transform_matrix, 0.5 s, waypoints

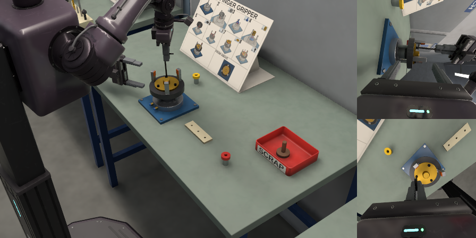R 491 -18 191, 0 0 -100, -75 -66 0, 4. L 426 69 107, 34 -94 0, 0 0 100, 86. Base. Camera -347 -1036 963, 51 59 -63, 73 -68 -4
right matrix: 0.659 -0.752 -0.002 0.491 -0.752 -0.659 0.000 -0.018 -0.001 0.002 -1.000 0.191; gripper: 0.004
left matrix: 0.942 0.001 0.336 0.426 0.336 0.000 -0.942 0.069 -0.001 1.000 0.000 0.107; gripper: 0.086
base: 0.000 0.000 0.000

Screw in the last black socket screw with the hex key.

right matrix: 0.794 -0.608 -0.002 0.491 -0.608 -0.794 -0.001 -0.016 -0.001 0.002 -1.000 0.185; gripper: 0.000
left matrix: 0.942 0.001 0.336 0.425 0.336 -0.001 -0.942 0.069 -0.001 1.000 -0.001 0.107
